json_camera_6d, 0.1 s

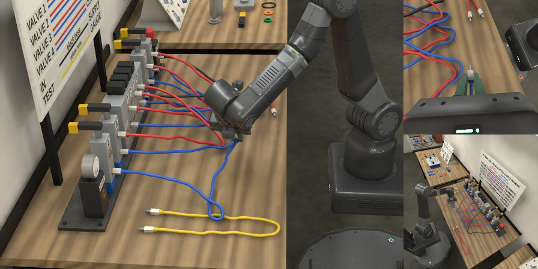R 98 7 1751, 21 43 88, 95 13 -29, 15. Base. Camera 1025, -5 -84 -54
{"arm": {"position": [0.098, 0.007, 1.751], "rotation": [0.234, -0.894, 0.383, 0.950, 0.126, -0.286], "gripper": 0.015}, "base": [0.000, 0.000, 0.000]}

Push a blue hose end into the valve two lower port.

{"arm": {"position": [0.101, -0.003, 1.753], "rotation": [0.198, -0.899, 0.391, 0.962, 0.102, -0.252], "gripper": 0.000}, "base": [0.000, 0.000, 0.000]}
